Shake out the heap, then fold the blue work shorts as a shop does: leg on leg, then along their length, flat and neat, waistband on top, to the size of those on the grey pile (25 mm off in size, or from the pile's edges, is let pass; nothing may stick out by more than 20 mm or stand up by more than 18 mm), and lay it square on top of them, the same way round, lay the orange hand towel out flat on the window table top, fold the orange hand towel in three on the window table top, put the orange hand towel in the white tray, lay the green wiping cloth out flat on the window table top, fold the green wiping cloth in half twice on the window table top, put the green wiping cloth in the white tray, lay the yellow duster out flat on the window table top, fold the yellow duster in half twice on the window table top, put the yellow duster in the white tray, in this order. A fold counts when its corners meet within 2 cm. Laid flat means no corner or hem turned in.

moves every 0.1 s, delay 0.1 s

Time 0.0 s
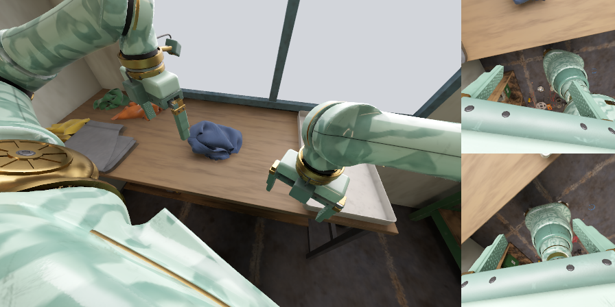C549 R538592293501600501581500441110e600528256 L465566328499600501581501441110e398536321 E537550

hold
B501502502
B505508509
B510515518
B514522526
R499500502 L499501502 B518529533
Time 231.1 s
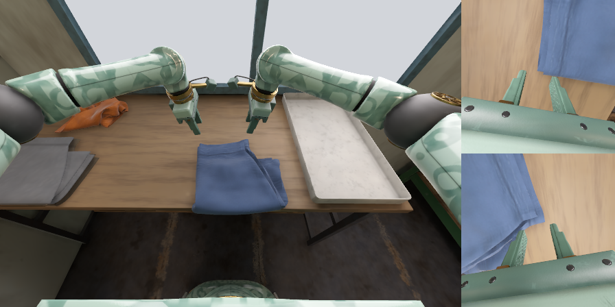C551 R520598358481598510498489599040e583546305 L473599357517598512501512401040e412540301 E500552

R529482473501500500500 L477483474502500500500
R529482471501500500500 L477483474
R529483471501500500500 L477484474501500500500
R529483472501500500500 L479483474502500500500
R529484472501500500500 L480483473502500500500
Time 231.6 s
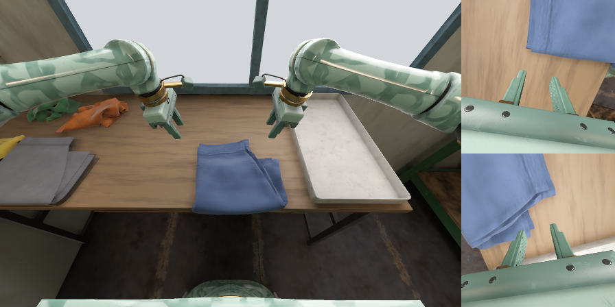C551 R535589344481597515499484599040e605540297 L462590344517597516501516401040e395535292 E500552

R525487475501500499500 L483484475
R519490481501500499500 L486488480500500500500
R510495490 L492494489
R504498496
L499500499
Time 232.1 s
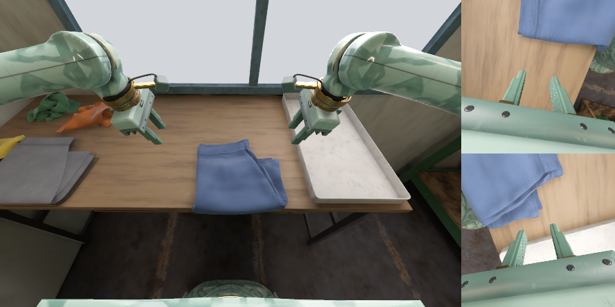C551 R546583334481597518499481598040e617537288 L454584333518597519501519402040e385532282 E500552

hold
R500500500
hold
hold
Re500498498 L500500500e501496499
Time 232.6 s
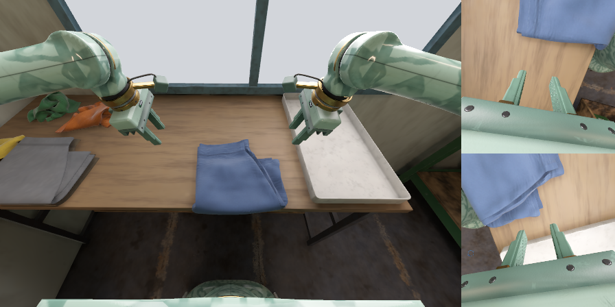C551 R546583334481597517499482598040e617537287 L454584333517597519501519402040e385532282 E500552

R500500499
Re499496497 L501500499e501495499
Re499495497 Le501495499
Re499493497 L500500500e501493498
R500501499e499495497 Le501494498
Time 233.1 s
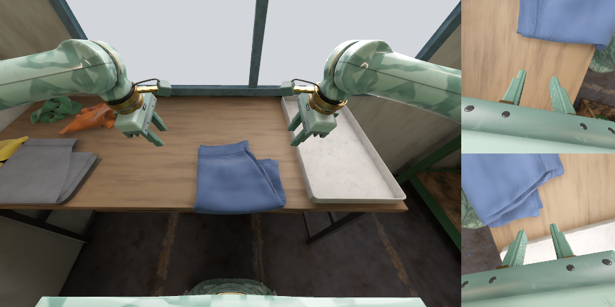C551 R546587335481597517499482598040e617539288 L454587334518597518501519402040e385533283 E500552

Re498494496 Le502493497
Re498493495 Le502492497
Re498492495 Le503491497
Re498492495 Le503491497
Re498490495 Le503490497
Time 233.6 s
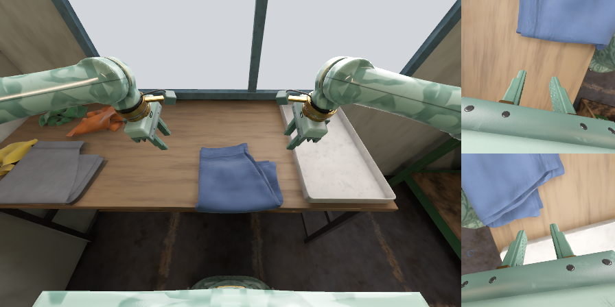C551 R546595339481597517499482598040e616543290 L454596338517597518501518402040e386537285 E500552

Re497490495 Le503490497
Re497490495 Le504489497
Re497489495 Le504489497
Re497489495 Le504489497
Re496490495 Le504489497
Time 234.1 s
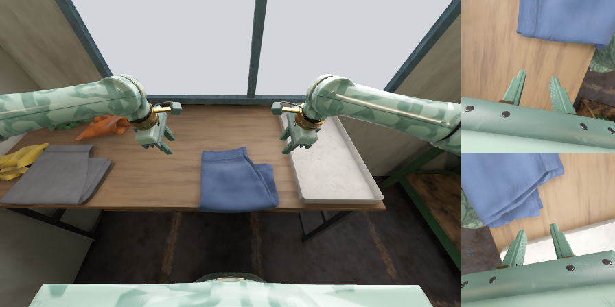C551 R546606342481597517498482598040e614548291 L454606342517597518501518402040e388542288 E500552

Re496490495 Le504489497
Re496489496 Le504489497
Re496489496 Le504490498
Re496490496 Le505490498
Re495490496 Le505490498
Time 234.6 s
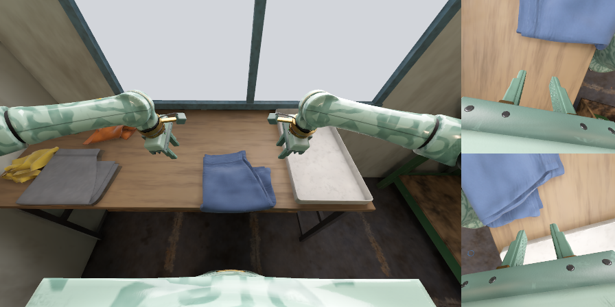C551 R546617346481597517499482598040e611554292 L454618345517597518501518402040e391547290 E500552

Re495489496 Le505489498
Re495489496 Le505489498
Re495489496 Le505489498
Re495489496 Le505490498
Re495489497 Le506490498
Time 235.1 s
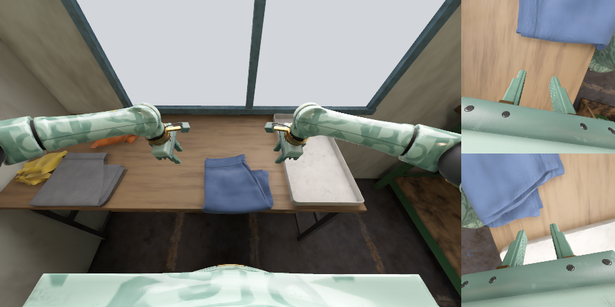C551 R546628349481597517499482598040e609559293 L454629348517597518501518402040e394553292 E500552

Re494490497 Le506490498
Re494490497 Le506490498
R500499499e494490497 Le506490498
Re494489497 Le506490498
Re493489497 Le507490498
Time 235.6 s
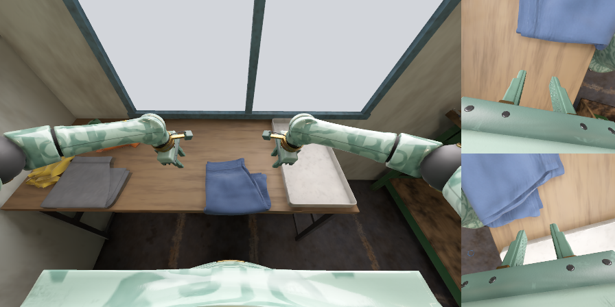C551 R546639351481597517499482598040e605564294 L454639350518597518501518402040e397558293 E500552

Re493489497 L500498500e507490498
R500499500e494491498 Le506491498
Re495493498 L500499499e505493499
Re497494498 Le504494499
Re497494499 Le503495499
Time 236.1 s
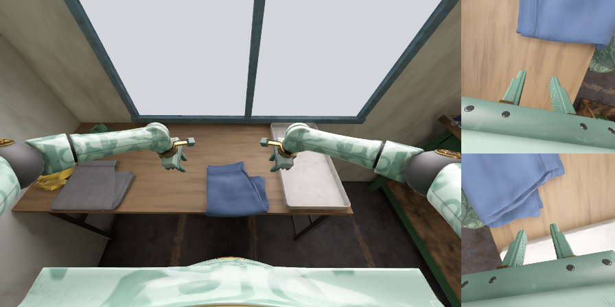C551 R546649353481597517499482598040e602569294 L454649352518597518501518402040e401563294 E500552

R500499499e498495499 Le503496499
R500498499 L500498500
Re499497499 Le502497500
hold
hold
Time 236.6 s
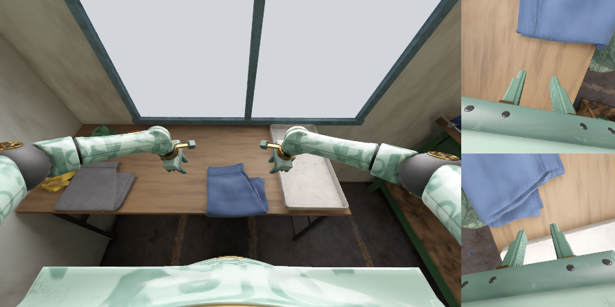C551 R546652353481597517499482598040e600571294 L453653352517597518501518402040e402565294 E500552

hold
hold
R498500492503500500503 L504500492503500500505
R495502482506500500507 L508502483507500500507
R493504472510500500500 L512504471510500501500
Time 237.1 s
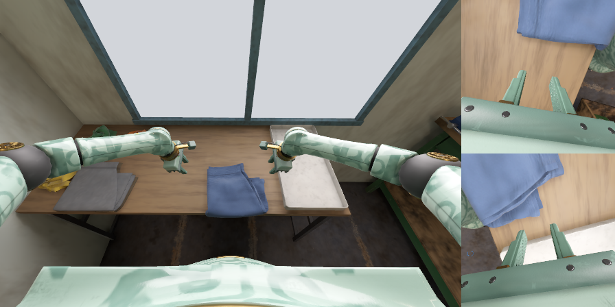C551 R546653352481596519499481598041e601571293 L454653351517596520501520402044e402565293 E500552

R491504465512500500505 L515506462512500500505
R490505461513500500500 L518506459514500500500
R490506461514500501505 L518505459514501500505
R490506461514500501500 L517504461515501500500
R490507461514500500504 L517505463515500500504
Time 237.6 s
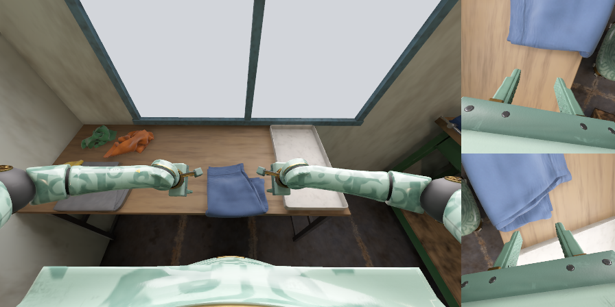C551 R541655334481590539499460592057e610577282 L462656333517590541500541409057e395573284 E500552

R490511465514500500500 L518511466515499500500
R490516470515500500505 L518517470515499500504
R491524478515499500500 L517525477515498501500
R492531485516499499503 L517531483515498501504
R493535488516499499500e479525480 L517534486516498501500
